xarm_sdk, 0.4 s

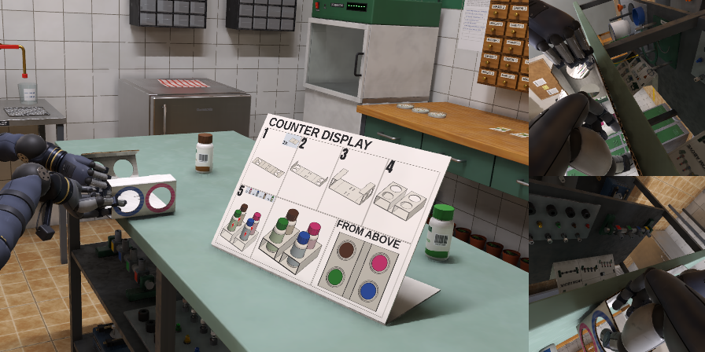R 491 -88 30, 99 -4 -10, -4 78 -62, 17, tips 16 22 124, 15 66 125, 6 43 74, -10 40 66, -21 39 59. L 526 83 12, 92 2 -40, -1 100 2, 20, tips 15 -22 125, 15 -71 126, 6 -43 74, -10 -40 66, -22 -39 59. Base. Camera 139 -1373 510, 47 83 -29, 88 -47 6
right.set_servo_cartesian([491.5, -87.7, 29.5, -99.5, 50.9, -99.5])
right.set_gripper_position(155)
right.move_thumb(15.7, 22.0, 124.3)
right.move_index(15.3, 66.0, 124.9)
right.move_middle(6.2, 43.0, 73.6)
right.move_ring(-9.8, 40.2, 66.2)
right.move_little(-21.4, 39.2, 59.4)
left.set_servo_cartesian([526.5, 82.9, 11.8, 177.6, 66.7, 178.4])
left.set_gripper_position(173)
left.move_thumb(14.9, -22.5, 124.8)
left.move_index(14.9, -70.6, 125.6)
left.move_middle(6.5, -43.4, 73.9)
left.move_ring(-9.9, -39.9, 66.0)
left.move_little(-21.6, -39.0, 59.3)
base.move(0.0, 0.0, 0.0)

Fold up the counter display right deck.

right.set_servo_cartesian([492.4, -54.9, 26.3, -103.7, 62.8, -102.5])
right.set_gripper_position(180)
right.move_thumb(13.5, 23.0, 124.5)
right.move_index(15.7, 74.3, 126.2)
right.move_middle(6.1, 43.3, 73.0)
right.move_ring(-9.9, 40.2, 66.5)
right.move_little(-21.5, 39.2, 58.8)
left.set_servo_cartesian([526.1, 84.1, 5.3, 176.7, 65.9, 177.5])
left.set_gripper_position(177)
left.move_thumb(16.9, -22.6, 123.8)
left.move_index(16.3, -71.4, 125.1)
left.move_middle(6.4, -43.5, 74.1)
left.move_ring(-9.9, -40.0, 66.6)
left.move_little(-20.7, -39.0, 59.0)
base.move(0.2, 0.0, 0.0)
